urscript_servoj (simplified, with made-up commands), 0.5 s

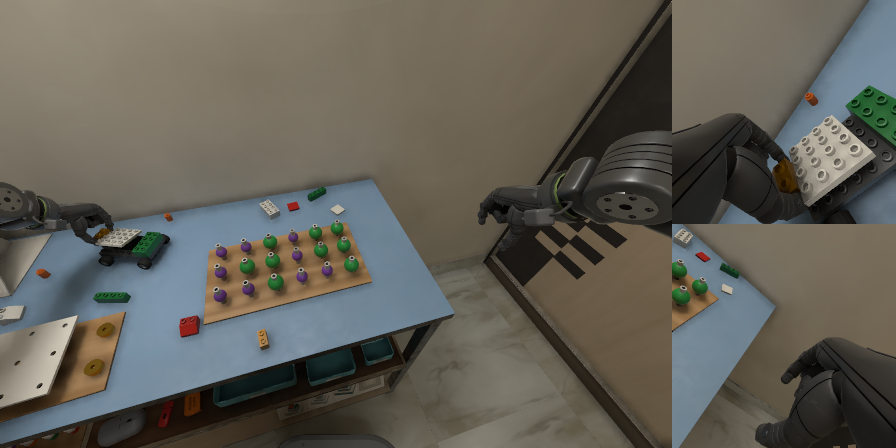R joints 119 82 -107 134 75 -69 46, 433 -270 198, -1 -1 -100, 98 17 -1, 30, tips 13 10 105, 12 69 105, 5 36 63, -8 34 55, -18 33 50. L joints 88 76 -101 67 106 -42 -20, 545 558 65, -1 2 -100, -100 8 1, 19, tips 12 -17 104, 12 -59 106, 6 -38 53, -9 -36 47, -18 -35 43. Torso joints 633. Base. Head 0 46. Camera 133 0 525, 70 0 -72, 0 -100 0
right: servoj([2.0738, 1.4227, -1.8624, 2.3338, 1.3161, -1.2040, 0.7968])
right: rq_move(160)
right: set_thumb([0.013, 0.010, 0.105])
right: set_index([0.012, 0.069, 0.105])
right: set_middle([0.005, 0.036, 0.063])
right: set_ring([-0.008, 0.034, 0.055])
right: set_little([-0.018, 0.033, 0.050])
left: servoj([1.5283, 1.3255, -1.7589, 1.1718, 1.8482, -0.7384, -0.3509])
left: rq_move(193)
left: set_thumb([0.012, -0.017, 0.104])
left: set_index([0.012, -0.059, 0.106])
left: set_middle([0.006, -0.038, 0.053])
left: set_ring([-0.009, -0.036, 0.047])
left: set_little([-0.018, -0.035, 0.043])
set_torso([0.633])
set_base([0.000, 0.000, 0.0000])
set_head([-0.0009, 0.7990])

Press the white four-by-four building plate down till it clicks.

right: servoj([2.0745, 1.4236, -1.8620, 2.3351, 1.3163, -1.2047, 0.7969])
right: rq_move(159)
right: set_thumb([0.012, 0.010, 0.104])
left: servoj([1.5841, 1.3638, -1.7415, 1.2788, 1.7616, -0.7947, -0.2470])
left: rq_move(163)
left: set_thumb([0.013, -0.011, 0.104])
left: set_index([0.012, -0.068, 0.106])
left: set_middle([0.006, -0.038, 0.059])
left: set_ring([-0.009, -0.035, 0.051])
left: set_little([-0.017, -0.033, 0.049])
set_base([0.000, 0.000, 0.0001])
